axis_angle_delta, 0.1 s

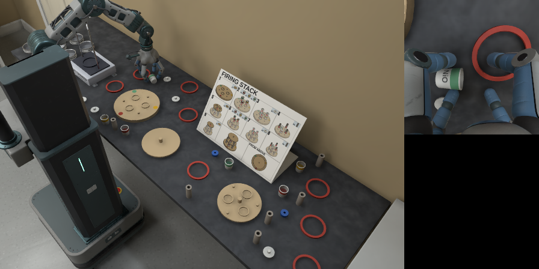R 44 -576 785, 0 0 -100, 44 -90 0, 72, tips 0 -45 157, 45 0 158, 0 45 158, -45 0 158. Base. Camera -1166 253 1907, 47 -48 -74, -71 -71 0

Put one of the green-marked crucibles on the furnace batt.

position: 0.0 0.0 0.0; gripper: 6.1; thumb: 0.0 0.5 0.0; index: -0.5 0.0 0.0; middle: 0.0 -0.6 -0.1; ring: 0.5 0.0 0.0
base: 0.0 0.0 0.0
